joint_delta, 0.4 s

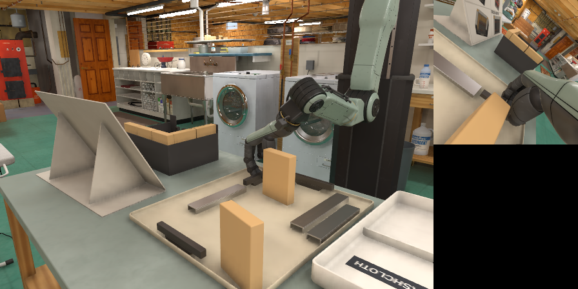R joints 18 7 101 -38 -104 78, 464 -250 33, 0 0 -100, -29 -96 0, 8, tips 19 44 148, 30 71 150, 8 71 150, -13 49 76. Torso joints 738. Base. Camera 1277 37 370, -85 -45 -28, -46 89 -2

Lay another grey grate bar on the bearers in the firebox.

R501501503499497496492t504531487i498484494m499483492r500500495 B500500500
